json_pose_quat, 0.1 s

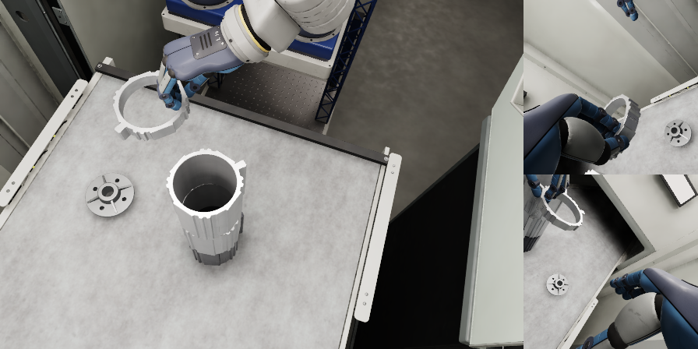R 579 -168 387, 0 0 -100, 100 0 0, 81, tips 13 -10 103, 18 89 104, 3 90 105, -11 90 102. L 691 43 336, 14 -22 -97, -51 82 -26, 0, tips 14 -32 103, 18 -46 106, 4 -44 105, -10 -50 101. Camera 976 220 775, -42 -8 -90, -32 94 7
{"right": {"position": [0.579, -0.168, 0.387], "rotation": [0.001, -0.707, -0.707, 0.001], "gripper": 0.081, "thumb": [0.013, -0.010, 0.103], "index": [0.018, 0.089, 0.104], "middle": [0.003, 0.090, 0.105], "ring": [-0.011, 0.090, 0.102]}, "left": {"position": [0.691, 0.043, 0.336], "rotation": [0.036, -0.274, 0.953, -0.125], "gripper": 0.000, "thumb": [0.014, -0.032, 0.103], "index": [0.018, -0.046, 0.106], "middle": [0.004, -0.044, 0.105], "ring": [-0.010, -0.050, 0.101]}}

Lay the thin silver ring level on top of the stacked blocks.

{"right": {"position": [0.579, -0.168, 0.386]}, "left": {"position": [0.716, 0.080, 0.351], "rotation": [0.040, -0.310, 0.942, -0.123], "thumb": [0.015, -0.061, 0.087], "index": [0.016, -0.024, 0.094], "middle": [0.004, -0.032, 0.098], "ring": [-0.010, -0.048, 0.100]}}
